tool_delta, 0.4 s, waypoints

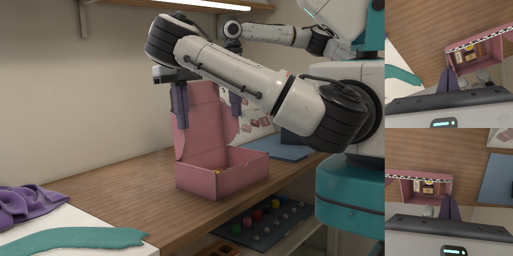R 135 181 1114, 6 100 -6, 74 0 67, 2. L -33 182 948, 6 100 -7, 85 -2 53, 2. Base. Camera 380, -1 20 98, 100 4 0

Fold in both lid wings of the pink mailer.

R501498500500499506498 L502514500500500469498 B500500500
